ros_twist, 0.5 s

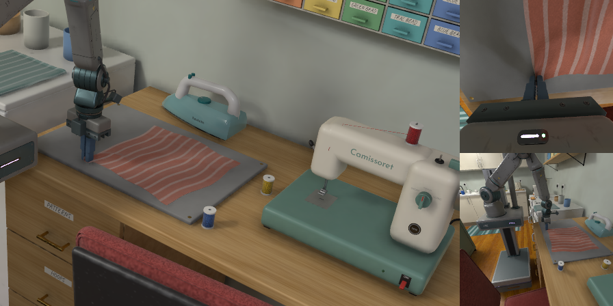R 139 416 25, 0 0 -100, 100 -5 0, 4. Camera 1137 -717 885, -41 78 -47, 84 52 13

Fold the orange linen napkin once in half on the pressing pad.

twist: {linear: {x: 0.010, y: 0.013, z: 0.016}, angular: {x: 0.00, y: 0.00, z: 0.00}}
gripper: {position: 0.000}
